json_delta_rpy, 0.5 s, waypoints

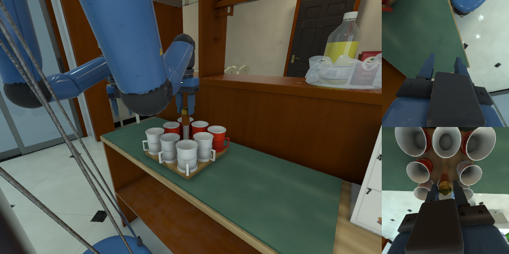R 449 0 201, 0 0 -100, 24 -97 0, 38. L 345 302 157, 1 0 -100, -81 58 -1, 50. Base. Camera -3 -444 393, 68 63 -38, 67 -74 -2

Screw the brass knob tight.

{"right": {"position": {"x": 0.2, "y": -0.1, "z": 0.2}, "rotation": {"roll": 0.0, "pitch": 0.1, "yaw": 63.0}}, "left": {"position": {"x": 0.1, "y": 0.0, "z": 0.3}}, "base": {"forward": 0.0, "left": 0.1, "turn_left": 0.0}}
